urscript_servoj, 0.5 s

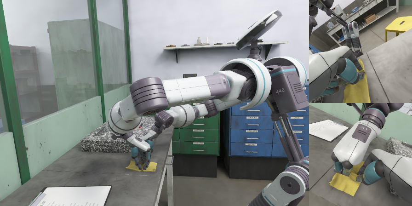R joints 85 -15 -91 87 39 -66 61, 426 510 862, -19 11 -98, 66 75 -4, 0, tips 23 46 154, 26 65 155, 9 54 81. L joints 43 92 -46 105 117 -86 -125, 377 558 861, -4 2 -100, 67 74 -2, 0, tips 22 -48 151, 25 -70 153, 9 -56 78. Torso joints 472. Camera -533 1104 1401, 80 -56 -19, -58 -81 -4
servoj([1.4876, -0.2581, -1.5896, 1.5233, 0.6889, -1.1437, 1.0648]) # right
rq_move(255) # right
set_thumb([0.023, 0.046, 0.154]) # right
set_index([0.026, 0.065, 0.155]) # right
set_middle([0.009, 0.054, 0.081]) # right
servoj([0.7464, 1.6093, -0.7943, 1.8259, 2.0448, -1.5046, -2.1842]) # left
rq_move(255) # left
set_thumb([0.022, -0.048, 0.151]) # left
set_index([0.025, -0.070, 0.153]) # left
set_middle([0.009, -0.056, 0.078]) # left
set_torso([0.472])

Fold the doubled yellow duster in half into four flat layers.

servoj([1.5114, -0.2454, -1.5757, 1.5896, 0.6924, -1.1966, 1.1084]) # right
set_thumb([0.023, 0.063, 0.149]) # right
set_index([0.028, 0.051, 0.151]) # right
set_middle([0.009, 0.055, 0.079]) # right
servoj([0.7546, 1.6570, -0.7895, 1.8849, 2.0745, -1.5010, -2.1723]) # left
set_thumb([0.022, -0.053, 0.150]) # left
set_index([0.026, -0.063, 0.151]) # left
